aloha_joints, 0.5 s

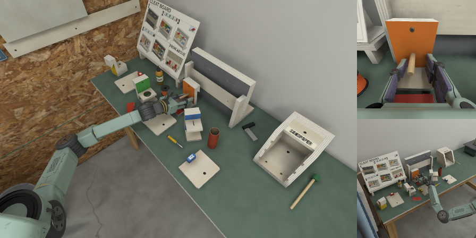R joints -28 67 79 98 149 39 -39, 892 -336 46, 71 -63 -31, -66 -75 1, 45. Torso joints 608. Base. Camera 187 -420 784, 61 11 -79, 14 -99 -3
[-0.486, 1.174, 1.379, 1.704, 2.608, 0.675, -0.684, 0.37, 0.608, 0.000, 0.000, 0.000]

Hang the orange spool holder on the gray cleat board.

[-0.480, 1.233, 1.388, 1.696, 2.516, 0.722, -0.669, 0.37, 0.607, 0.000, 0.000, 0.000]
